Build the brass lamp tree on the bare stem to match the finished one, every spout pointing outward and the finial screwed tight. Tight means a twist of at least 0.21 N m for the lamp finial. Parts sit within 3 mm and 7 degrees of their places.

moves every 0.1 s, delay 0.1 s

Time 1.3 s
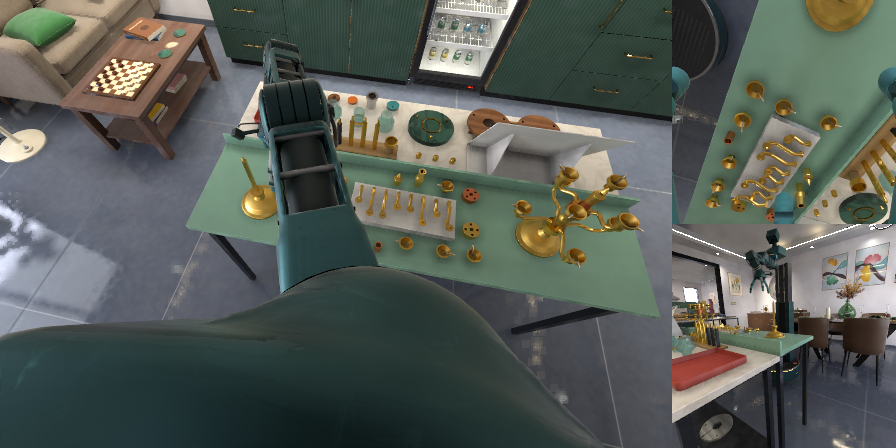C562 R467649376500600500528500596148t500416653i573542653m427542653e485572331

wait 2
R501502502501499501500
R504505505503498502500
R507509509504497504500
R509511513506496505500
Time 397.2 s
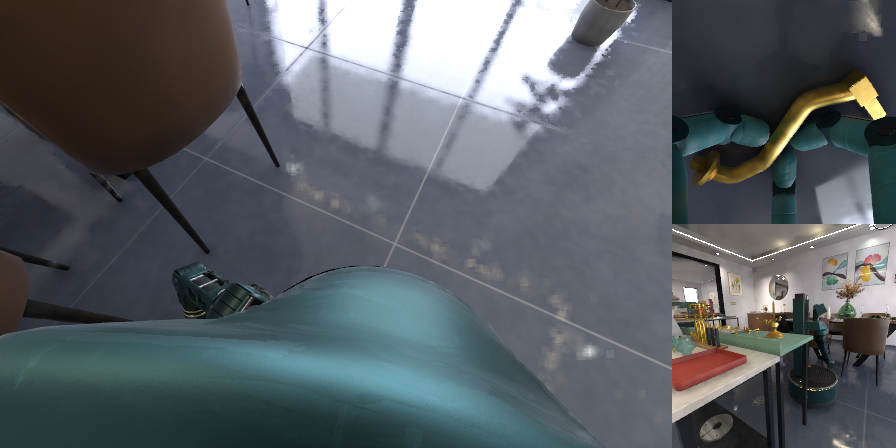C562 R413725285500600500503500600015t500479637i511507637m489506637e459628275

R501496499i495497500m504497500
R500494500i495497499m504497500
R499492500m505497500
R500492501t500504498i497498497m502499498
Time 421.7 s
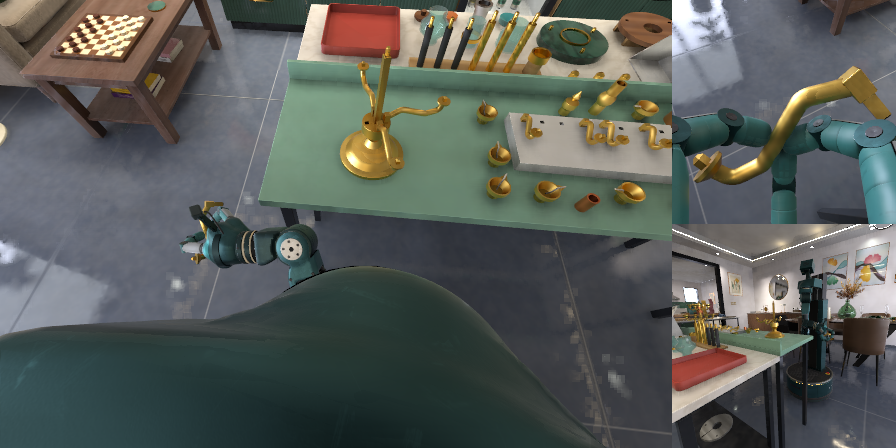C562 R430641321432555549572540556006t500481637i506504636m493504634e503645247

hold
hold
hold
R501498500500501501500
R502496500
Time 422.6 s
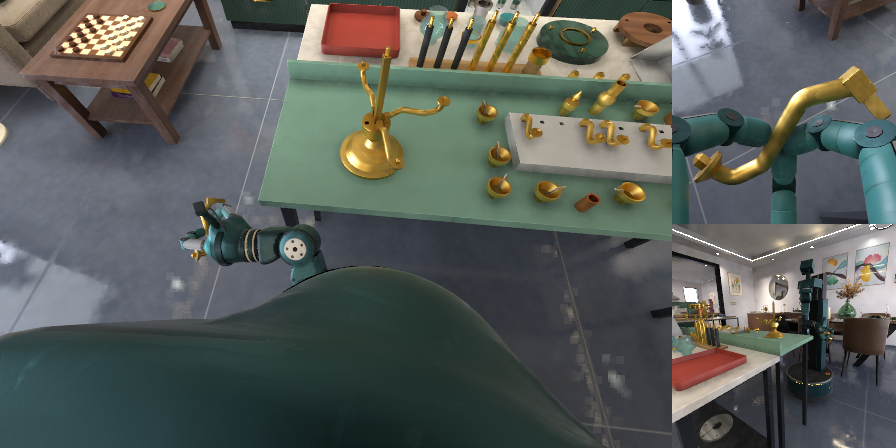C562 R431639322431552550572543555006t500481637i506504636m493504634e504645247

R505491502501503504500
R506490502500503505500
R508489503500504506500
R509488504501504506500
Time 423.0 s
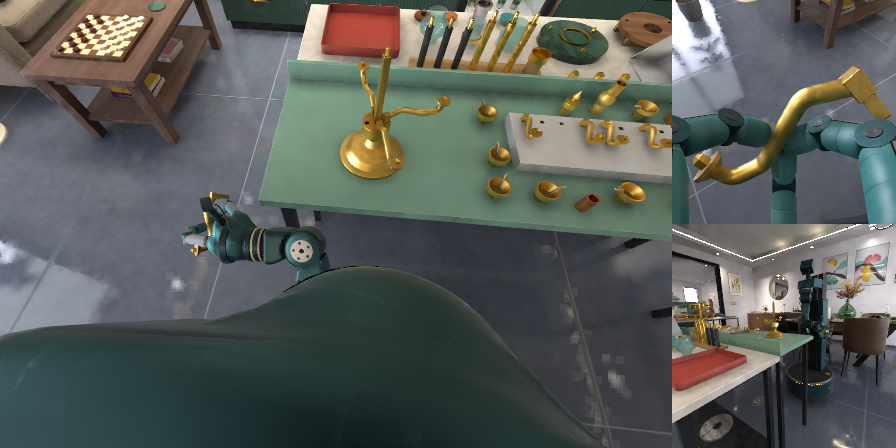C562 R433635323430547553571547552006t500481637i506504636m493504634e504645245

R510487505501504506500
R510486505500504507500
R511486506500505508500
R512485506501506508500
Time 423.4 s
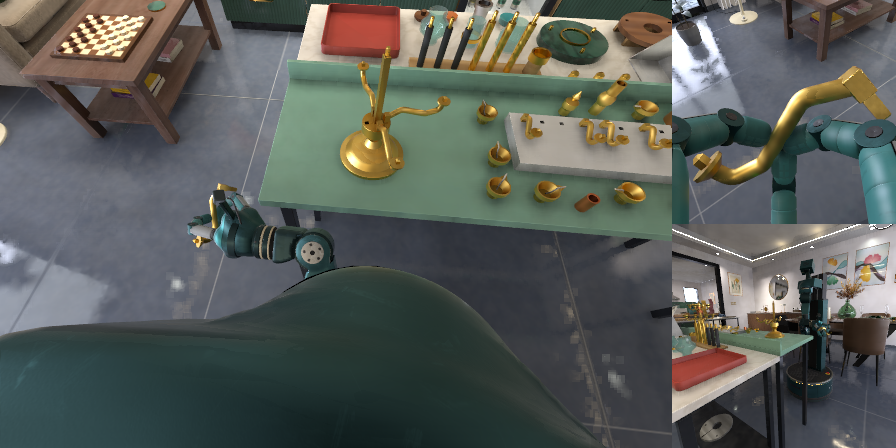C562 R437630326429540558569554548006t500481637i506504636m493504634e504645243

R513484506501506509500m506497495
R514483507501506509500
R515484508501507509500
R516485508501507509500
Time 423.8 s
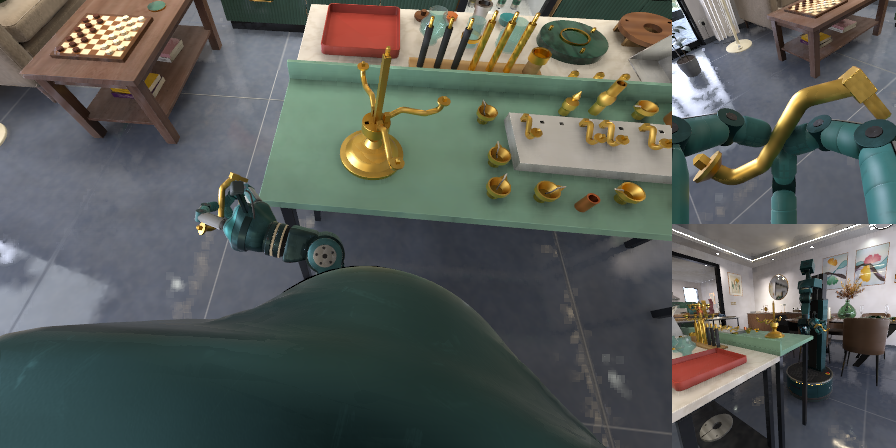C562 R443623329430530564566562543006t500481637i506504636m493504634e504645240

R516485508501507509500
R517484509501507509500
R517485509501507509500
R518486509501508509500
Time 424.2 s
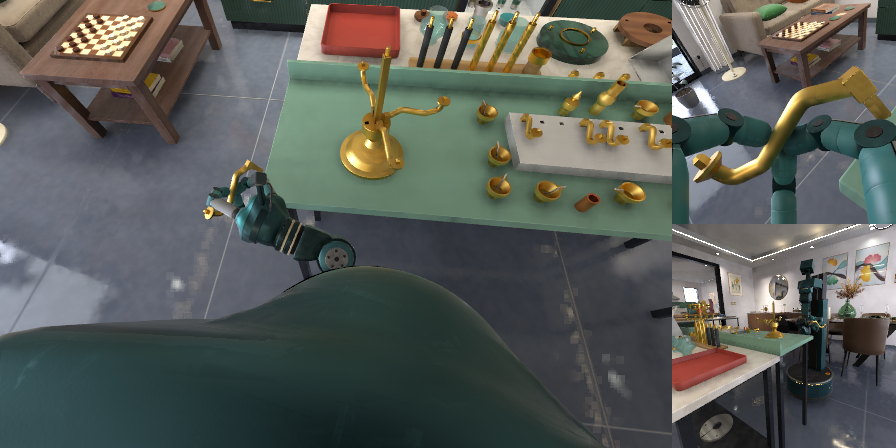C562 R450616332433521571561569538006t500481637i506504636m493504634e504644238

R518487509501508508500
R519487509501508508500
R520487509501508508500
R521488509502508508500
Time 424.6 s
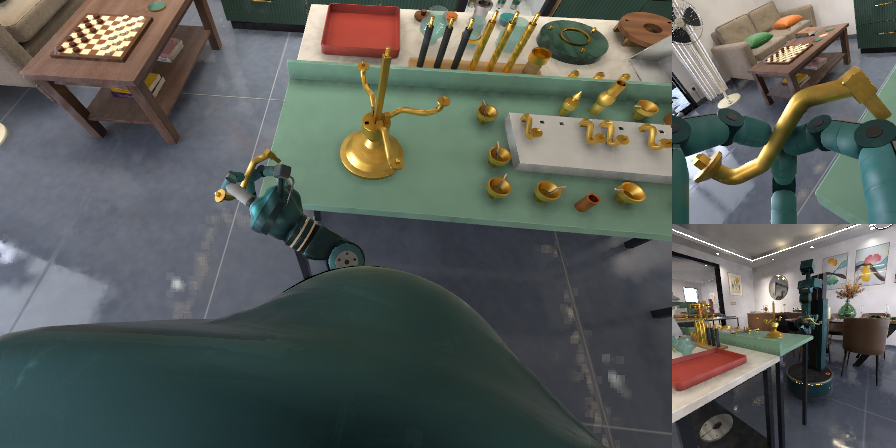C562 R458611336439512578556576532006t500481637i506504636m493504634e503644237

R522488509502508508500
R522488509502508508500
R522488509502508507500
R522489509501508507500
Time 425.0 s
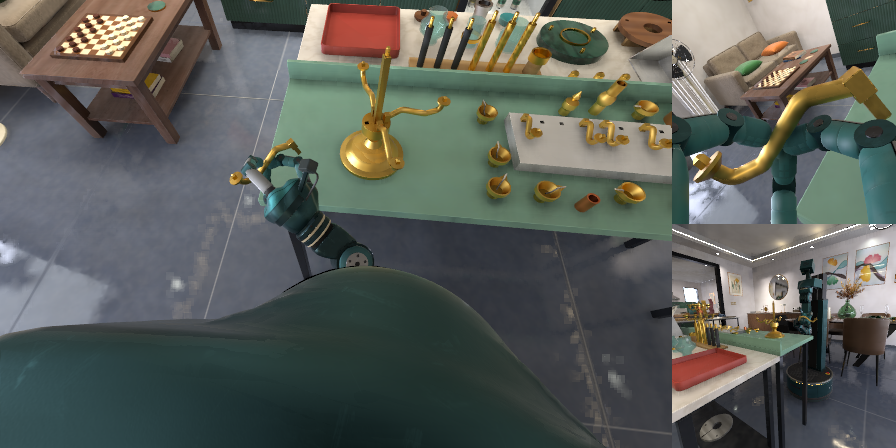C562 R467606340447504585551581528006t500481637i506504636m493504634e502644236

R523489508501509507500
R524489507502509507500
R524490506502509507500
R523490507502509507500
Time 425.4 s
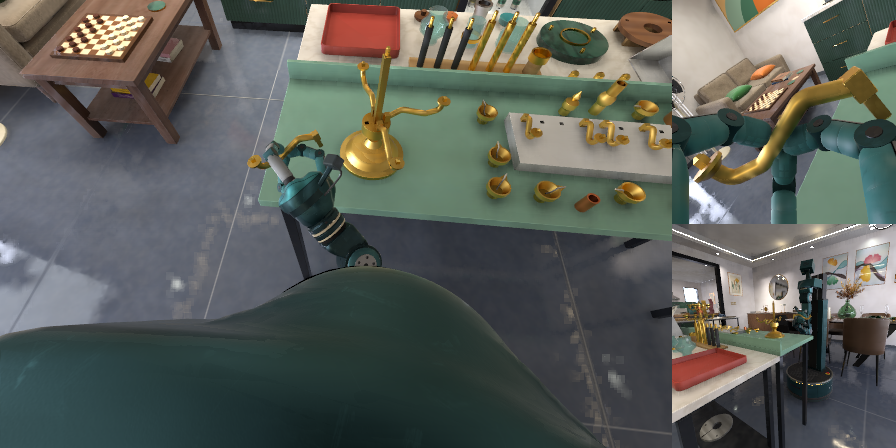C562 R477601344458497591546586524006t500481637i506504636m493504634e501644236

R523490507501509507500
R523490507501509507500
R522492508501509507500
R521494509501508507500
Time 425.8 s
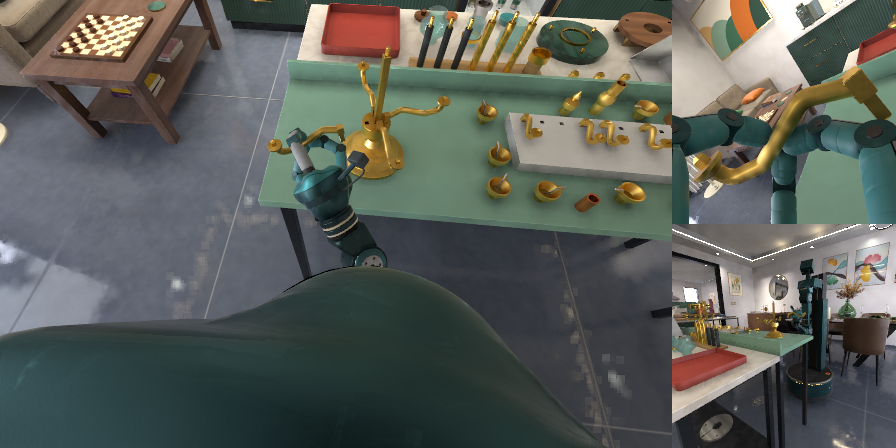C562 R487597347470492595540590520006t500481637i506504636m493504634e501644236

R519495509500507507500
R517496509499507506500
R514497511499506506500
R510499513499504506500
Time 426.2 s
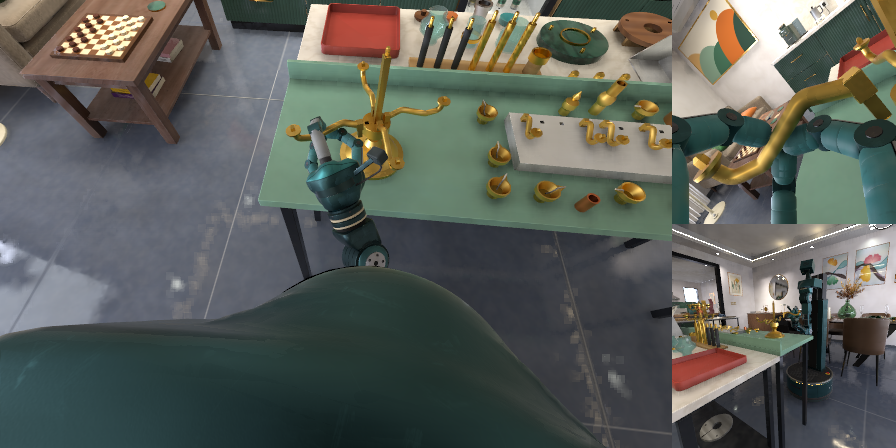C562 R495595351480490598533593516006t500481637i506504636m493504634e501644237

R506501513498503506500
R503502512498502505500
R501504512499501503500
R501504512499501502500
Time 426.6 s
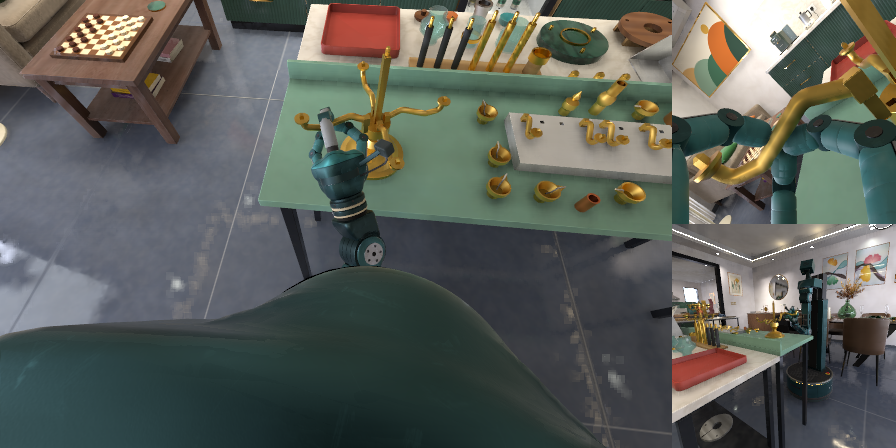C562 R497596356485491598526596513006t500481637i506504636m493504634e502645241

R501503510
R500502507
R498502506
R498501505
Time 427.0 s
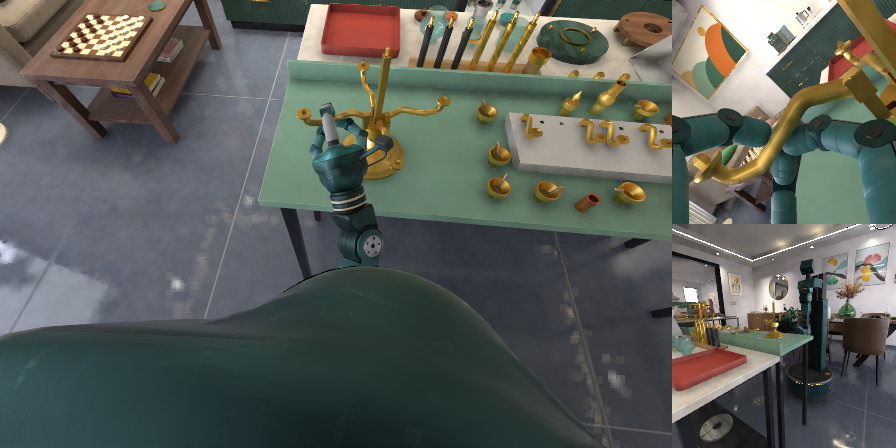C562 R497598360486491599525596512006t500481637i506504636m493504634e502645244

R499500503
R500500501
hold
R500500500
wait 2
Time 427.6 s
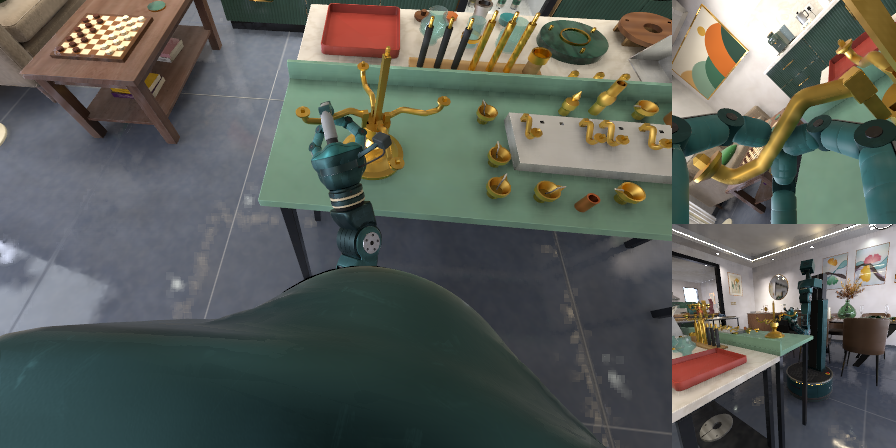C562 R497598361486491599525596512006t500481637i506504636m493504634e503645246

R501500501
R501500503
R501501505500499500500
R501502506
R502502506
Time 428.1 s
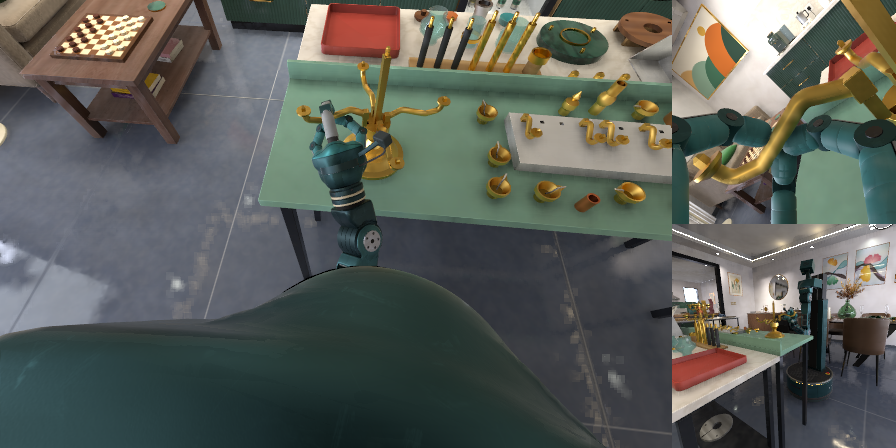C562 R497598362485491598525596512006t500481637i506504636m493504634e503645247

R502502506
R502503506
R502504506500499499500
R502504506
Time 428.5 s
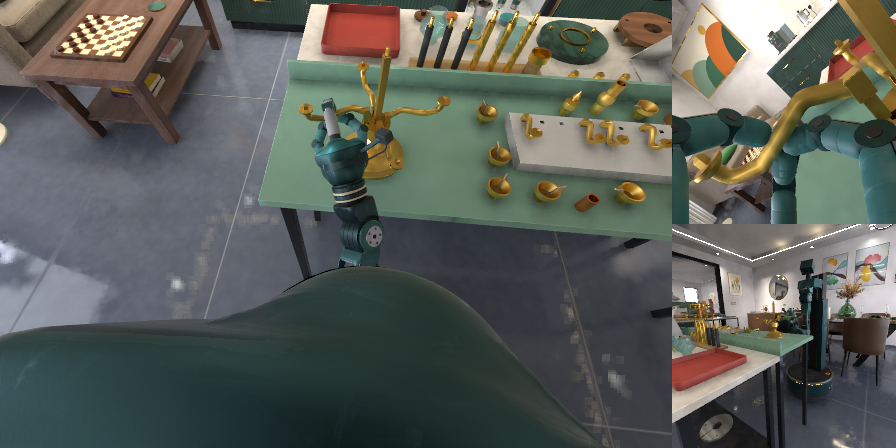C562 R498599365485491598525596512006t500481637i506504636m493504634e503645249

R502503506
R502502504
R501502503
R501502502
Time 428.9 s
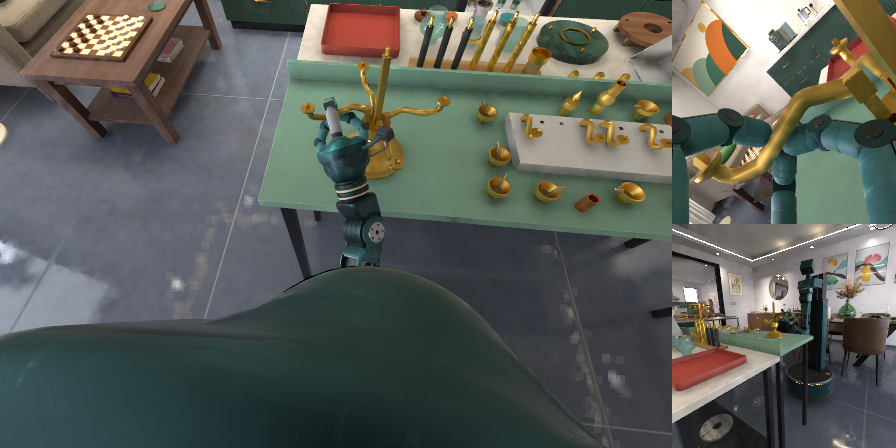C562 R499601367484491598526596513006t500481637i506504636m493504634e503645251

R501502502
hold
hold
hold
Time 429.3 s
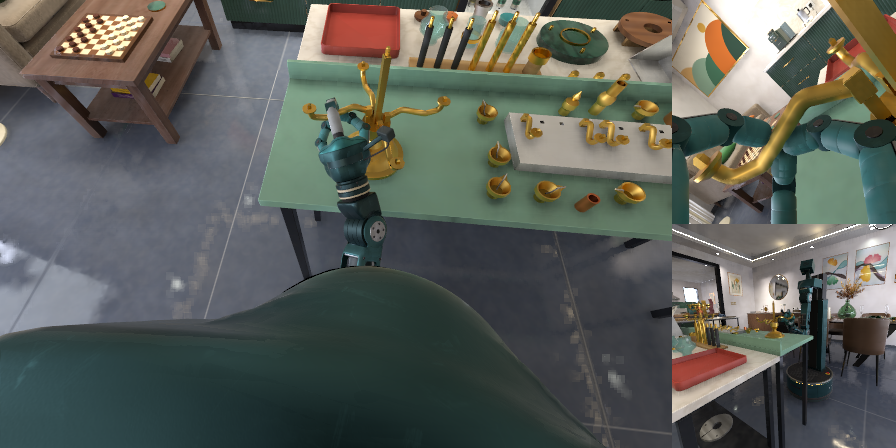C562 R499602368484491598526596513006t500481637i506504636m493504634e503645252

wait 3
R500500501
R500501501
hold
R500501500
R500501500
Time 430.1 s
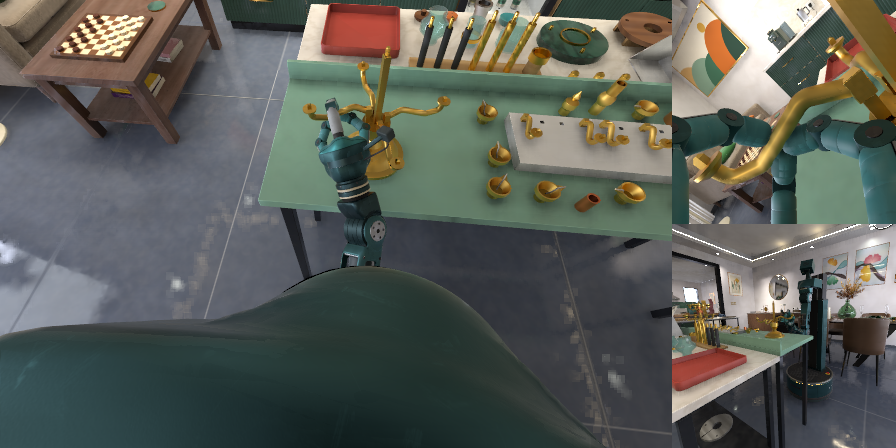C562 R499602368484491598526596513006t500481637i506504636m493504634e503645252

R500502500
hold
R500501499
R500501499
